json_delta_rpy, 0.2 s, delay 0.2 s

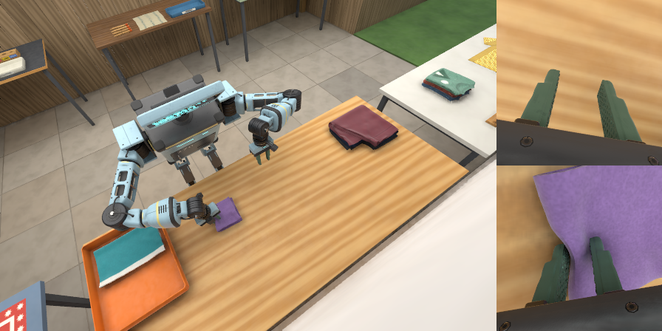R 488 -90 820, 0 24 -97, 0 97 24, 23. L 405 254 951, 15 -1 -99, 0 -100 1, 40. Base. Camera 969 -97 1874, -52 24 -82, 52 85 -8

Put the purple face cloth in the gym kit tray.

{"right": {"position": {"x": -0.6, "y": 2.7, "z": 1.3}, "rotation": {"roll": 2.8, "pitch": 0.0, "yaw": -0.1}, "grip": 0.09}}
